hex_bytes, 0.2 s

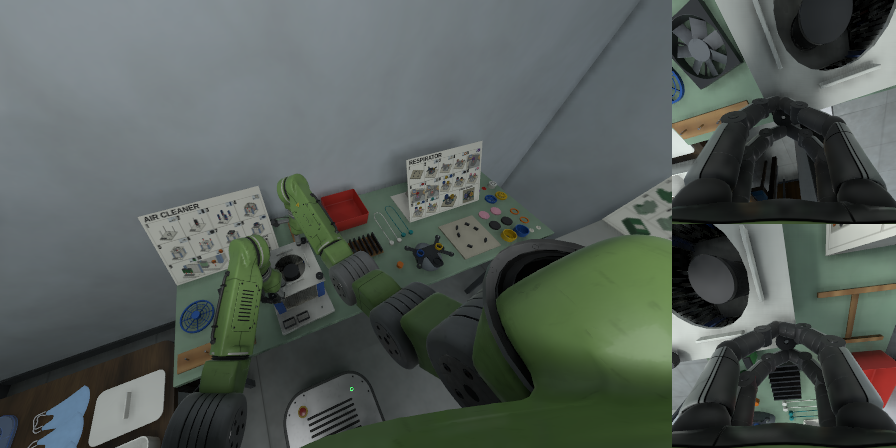R -121 713 490, 0 100 -1, -28 0 96, 0, tips 18 -8 146, 18 0 143, -18 7 147, -18 0 143. L -198 713 279, 0 100 0, 100 0 3, 0, tips 19 1 144, 18 -8 149, -18 -2 145, -18 8 147. Base. Head -21 52. Camera 888, 0 78 62, 100 0 0

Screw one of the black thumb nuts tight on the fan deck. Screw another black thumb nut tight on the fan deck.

800800800800800800FF98008008008008008008008008008008008008008057E97FE8032F2FAB7FF8EA8428006CD86D8006E885E80090D861800800800800800
